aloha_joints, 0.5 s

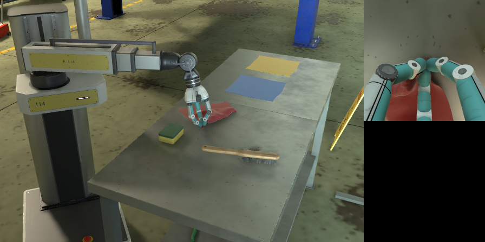R joints -65 49 79 -14 -75 -161, 368 548 31, 32 13 -94, -61 -72 -32, 0, tips 0 -5 146, 6 7 146, -8 4 142. Torso joints 631. Camera 1637 34 792, -83 28 -48, 32 95 0
[-1.137, 0.049, 0.079, -0.250, -1.311, -2.813, 0.00, 0.000, -0.005, 0.146, 0.006, 0.007, 0.146, -0.008, 0.004, 0.142, 0.631]

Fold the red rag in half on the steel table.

[-1.096, 0.077, 0.107, -0.220, -1.324, -2.820, 0.20, 0.000, 0.017, 0.129, -0.021, -0.012, 0.120, 0.015, -0.009, 0.124, 0.631]
